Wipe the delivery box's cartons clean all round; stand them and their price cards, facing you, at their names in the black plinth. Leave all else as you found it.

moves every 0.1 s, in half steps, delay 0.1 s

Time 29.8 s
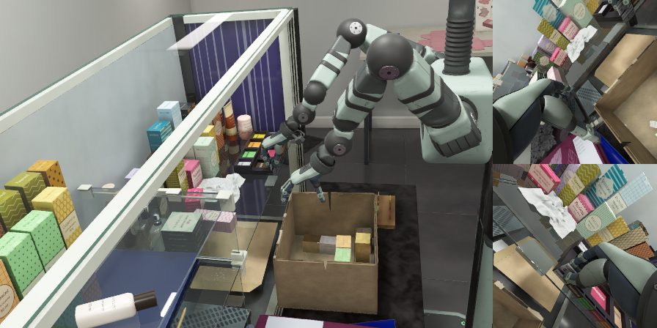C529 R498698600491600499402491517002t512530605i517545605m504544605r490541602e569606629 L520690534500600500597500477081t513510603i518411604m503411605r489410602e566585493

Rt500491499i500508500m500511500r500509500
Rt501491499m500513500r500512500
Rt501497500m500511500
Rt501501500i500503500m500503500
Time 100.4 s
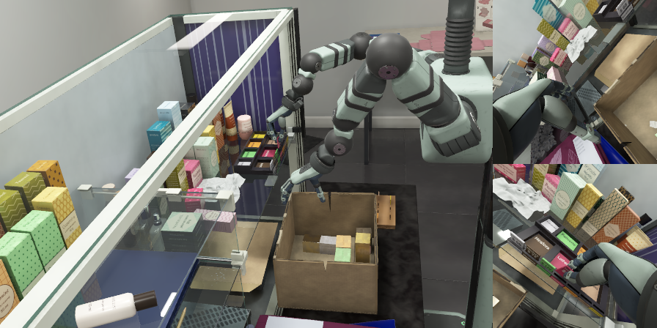C529 R505690628500597476402506521000t512532605i519543606m503544605r489538602e583629672 L520690534500600500597500477081t513510603i518411604m503411605r489410602e566585493

R502504500
hold
hold
hold
R504500500498500500500
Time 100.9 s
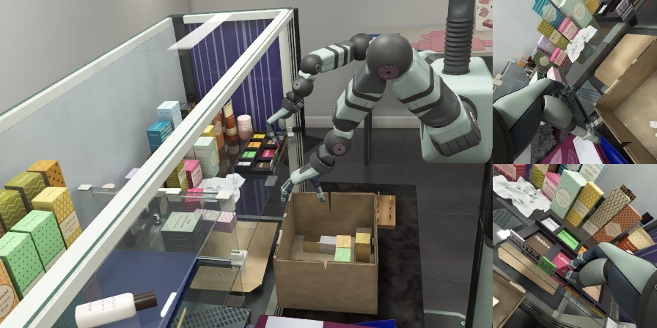C529 R505690628500597476402506521000t513533605i519543606m503544605r489538602e583630672 L520690535500600500597500477081t513510603i518411604m503411605r489410602e566585493

R504502500496500500500
R502506500494500502500
R502508500494500502500
R504508500496500502500
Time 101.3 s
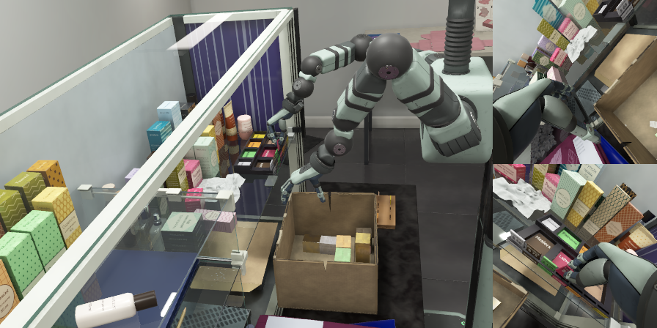C529 R505692628499596473402505521000t513533605i519543606m503544605r489538602e584631674 L520690535500600500597500477081t513510603i518411604m503411605r489410602e566585493

R504506500
R502506500
R502508500
R502498500
